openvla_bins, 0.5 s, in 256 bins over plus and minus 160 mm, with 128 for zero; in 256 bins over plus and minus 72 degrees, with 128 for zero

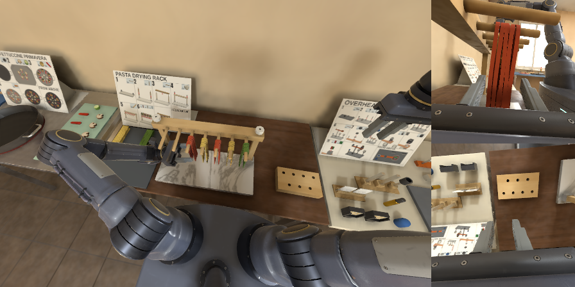R 458 -28 453, 0 56 83, -99 -13 8, 30. L -102 38 666, 94 -4 -35, -17 82 -55, 57. Base. Camera 732, 0 -56 -83

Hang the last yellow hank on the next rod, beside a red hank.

128 128 128 128 128 128 69 96 128 128 128 128 128 122 128 128 128
